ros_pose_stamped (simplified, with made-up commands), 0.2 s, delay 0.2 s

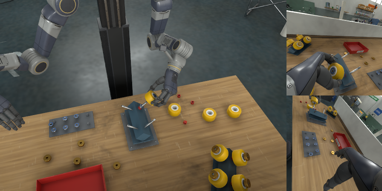R 389 -492 153, 0 1 -100, 71 70 0, 96, tips 15 -12 123, 21 106 124, 4 106 125, -13 107 122, -28 104 102. L 426 71 141, 0 -71 -70, -100 0 0, 52, tips 15 -12 124, 24 -78 125, 6 -80 125, -10 -42 56, -22 -42 51. Base. Camera 1010 -122 870, -63 16 -76, 25 97 0
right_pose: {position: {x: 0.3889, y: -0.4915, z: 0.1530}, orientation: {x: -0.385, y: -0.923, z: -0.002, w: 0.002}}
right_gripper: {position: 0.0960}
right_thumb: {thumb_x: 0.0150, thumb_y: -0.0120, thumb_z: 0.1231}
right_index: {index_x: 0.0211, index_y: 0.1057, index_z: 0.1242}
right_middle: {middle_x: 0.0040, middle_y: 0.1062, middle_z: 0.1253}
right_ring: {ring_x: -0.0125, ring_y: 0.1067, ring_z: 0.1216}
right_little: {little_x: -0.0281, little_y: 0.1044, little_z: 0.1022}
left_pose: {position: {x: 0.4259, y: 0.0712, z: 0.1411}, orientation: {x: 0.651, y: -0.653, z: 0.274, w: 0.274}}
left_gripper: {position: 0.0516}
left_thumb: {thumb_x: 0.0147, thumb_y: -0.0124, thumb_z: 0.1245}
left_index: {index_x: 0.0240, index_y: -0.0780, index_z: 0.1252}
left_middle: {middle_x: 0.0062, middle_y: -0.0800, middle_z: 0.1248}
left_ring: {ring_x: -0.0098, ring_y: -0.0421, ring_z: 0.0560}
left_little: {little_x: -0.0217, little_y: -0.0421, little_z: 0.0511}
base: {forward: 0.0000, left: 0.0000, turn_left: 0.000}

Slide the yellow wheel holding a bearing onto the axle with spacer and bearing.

right_pose: {position: {x: 0.3889, y: -0.4913, z: 0.1531}, orientation: {x: -0.385, y: -0.923, z: -0.002, w: 0.002}}
left_pose: {position: {x: 0.4250, y: 0.0666, z: 0.1388}, orientation: {x: 0.651, y: -0.653, z: 0.274, w: 0.274}}
left_gripper: {position: 0.0368}
left_thumb: {thumb_x: 0.0187, thumb_y: -0.0424, thumb_z: 0.1185}
left_index: {index_x: 0.0225, index_y: -0.0621, index_z: 0.1222}
left_middle: {middle_x: 0.0055, middle_y: -0.0660, middle_z: 0.1216}
left_ring: {ring_x: -0.0098, ring_y: -0.0430, ring_z: 0.0561}
left_little: {little_x: -0.0214, little_y: -0.0421, little_z: 0.0510}
base: {forward: -0.0001, left: 0.0001, turn_left: 0.000}
